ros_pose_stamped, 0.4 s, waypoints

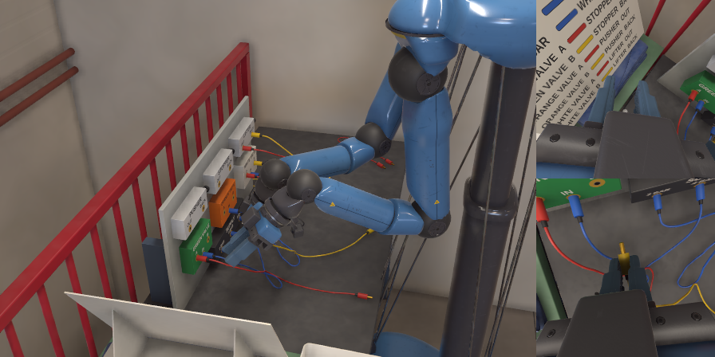R 476 159 172, 37 -1 -93, -3 -100 0, 12. L 429 398 308, 65 35 -67, 47 -88 0, 28. Base. Camera 32 1381 1157, 25 -81 -53, -96 -28 -3
right_pose: {position: {x: 0.4764, y: 0.1591, z: 0.1722}, orientation: {x: 0.982, y: -0.015, z: 0.189, w: 0.005}}
right_gripper: {position: 0.0124}
left_pose: {position: {x: 0.4290, y: 0.3984, z: 0.3078}, orientation: {x: -0.887, y: -0.224, z: -0.393, w: 0.099}}
left_gripper: {position: 0.0280}
base: {forward: 0.0000, left: 0.0000, turn_left: 0.000}

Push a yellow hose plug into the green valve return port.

right_pose: {position: {x: 0.5287, y: 0.1727, z: 0.1652}, orientation: {x: 0.976, y: 0.007, z: 0.216, w: -0.004}}
right_gripper: {position: 0.0000}
left_pose: {position: {x: 0.4289, y: 0.3984, z: 0.3078}, orientation: {x: -0.887, y: -0.224, z: -0.393, w: 0.099}}
base: {forward: 0.0001, left: -0.0001, turn_left: 0.000}
